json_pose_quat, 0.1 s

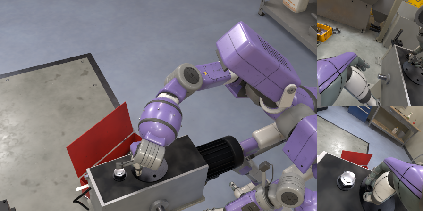R 654 -43 644, 1 1 -100, -27 -96 -1, 20, tips 15 30 125, 23 64 126, 6 65 125, -10 40 66. L 489 177 676, 7 -74 -67, -91 -33 27, 96, tips 15 12 123, 21 -106 124, 4 -106 125, -13 -107 122. Camera 959 648 1690, -33 -62 -71, -90 43 4
{"right": {"position": [0.654, -0.043, 0.644], "rotation": [0.005, -0.991, 0.135, -0.004], "gripper": 0.020, "thumb": [0.015, 0.030, 0.125], "index": [0.023, 0.064, 0.126], "middle": [0.006, 0.065, 0.125], "ring": [-0.010, 0.040, 0.066]}, "left": {"position": [0.489, 0.177, 0.676], "rotation": [0.327, 0.776, -0.480, 0.246], "gripper": 0.096, "thumb": [0.015, 0.012, 0.123], "index": [0.021, -0.106, 0.124], "middle": [0.004, -0.106, 0.125], "ring": [-0.013, -0.107, 0.122]}}

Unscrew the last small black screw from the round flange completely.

{"right": {"position": [0.653, -0.043, 0.643], "rotation": [0.005, -0.991, 0.130, -0.004], "gripper": 0.012, "thumb": [0.015, 0.036, 0.125], "index": [0.023, 0.058, 0.126], "middle": [0.006, 0.060, 0.125], "ring": [-0.010, 0.040, 0.065]}, "left": {"rotation": [0.326, 0.776, -0.480, 0.247]}}
